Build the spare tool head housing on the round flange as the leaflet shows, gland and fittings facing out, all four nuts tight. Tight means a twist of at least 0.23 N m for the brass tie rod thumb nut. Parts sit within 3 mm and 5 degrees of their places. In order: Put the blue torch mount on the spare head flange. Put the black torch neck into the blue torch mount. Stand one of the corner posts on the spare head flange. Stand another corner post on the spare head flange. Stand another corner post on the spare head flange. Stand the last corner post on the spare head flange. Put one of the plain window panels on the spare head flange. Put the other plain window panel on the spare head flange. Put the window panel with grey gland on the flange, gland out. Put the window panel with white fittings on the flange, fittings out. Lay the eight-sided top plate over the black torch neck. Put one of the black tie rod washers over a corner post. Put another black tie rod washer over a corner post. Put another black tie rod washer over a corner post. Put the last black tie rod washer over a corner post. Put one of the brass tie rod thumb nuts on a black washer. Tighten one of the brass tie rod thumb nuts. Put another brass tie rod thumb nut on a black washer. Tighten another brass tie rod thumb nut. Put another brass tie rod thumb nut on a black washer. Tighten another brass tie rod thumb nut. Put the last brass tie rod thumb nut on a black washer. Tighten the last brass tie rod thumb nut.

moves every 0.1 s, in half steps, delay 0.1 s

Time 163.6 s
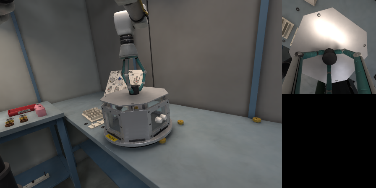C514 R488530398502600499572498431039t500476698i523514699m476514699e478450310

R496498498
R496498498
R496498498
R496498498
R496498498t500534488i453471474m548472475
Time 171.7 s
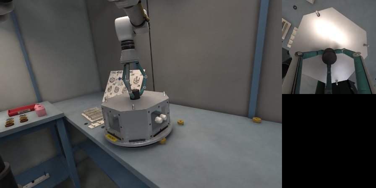C514 R488535397502600499572498431039t500475699i523513699m477513699e477449310

R496494498
R496496498
hold
R494498496
R492496496
R488494496
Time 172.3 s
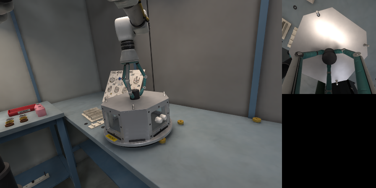C514 R488535398502600499572498431039t500475699i523513699m477513699e478449310

R488492498
R494494498
R498494498
hold
R498496498
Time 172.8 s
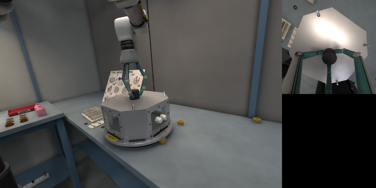C514 R488535398502600499572498430039t500475699i523513699m477514699e478449310

hold
R496496498
R492492500
hold
R492492502
R492490504
R490490504
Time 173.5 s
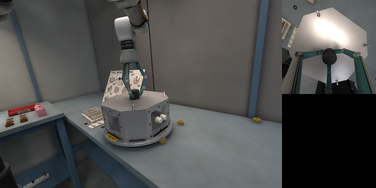C514 R488535398502600499572498431039t500476699i523513699m477514699e478449310

R490488506
R494488504
R496490502
hold
R496492500
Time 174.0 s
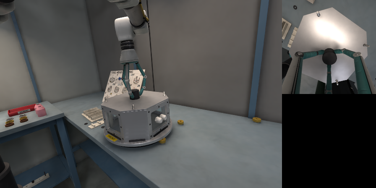C514 R488535398502600499572498431039t500476699i523514699m477514699e478449311

R496494500
hold
R494494502
R492494504
R494492506
R496490504
R498492500
hold
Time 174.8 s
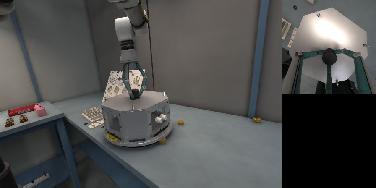C514 R488535398502600499572498431039t500476699i523514699m476514699e478449311

R498494498
R496496500
hold
R498494502
R500492504
hold
R500490504
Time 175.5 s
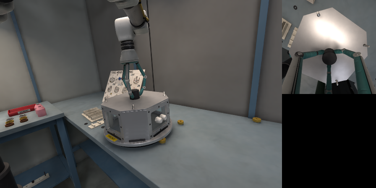C514 R488535398502600499572498431039t500476699i523513699m476514699e478449311

R500490500
R500492498
R498494498
hold
R496496498
R498496500
R500494500
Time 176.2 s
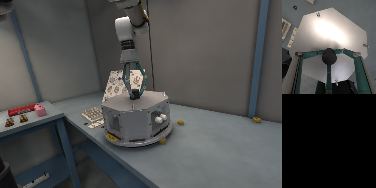C514 R488535398502600499572498431039t500475699i523513699m476514699e478449311

R502492500
R500492498
R500490498
R500490496
R502490496
R500488494
hold
R498492496
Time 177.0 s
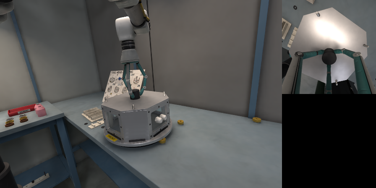C514 R489535398501600499572498431039t500475699i523513699m476513699e478449311

R498494498
R498496498
R498498498
R498500498
hold
R498496494
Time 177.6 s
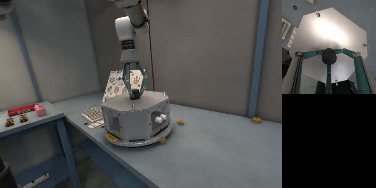C514 R488535398502600499572498431039t500475699i523513699m476513699e478449310

R498494494
R496494492
R494492492
hold
R492490492
R492488494
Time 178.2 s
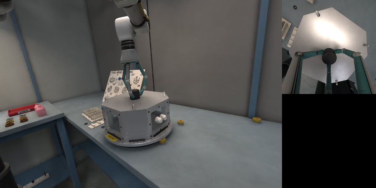C514 R488535397502600500572498431039t500475699i523513699m477513699e478449310

R494490496
R494492498
R494494498
R494496498
hold
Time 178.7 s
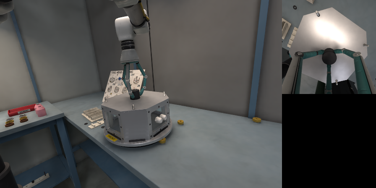C514 R488535397502600499572498431039t500475699i523513699m477513699e478449310

R492496496
R490494496
R486492496
R492492498
R496494498
R498496498
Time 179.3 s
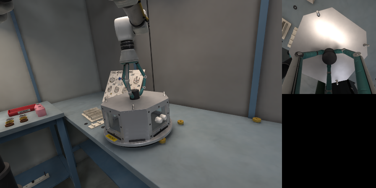C514 R488535397502600499572498430039t500475699i523513699m477513699e478448310

hold
R498498498
R496498498
R494496500
R490494500
hold
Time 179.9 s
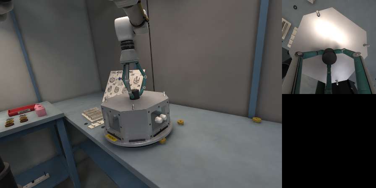C514 R488535398502600499572498431039t500475699i523513699m477514699e478449310

R492490502
hold
R492492500
R494494500
hold
R496496498
hold
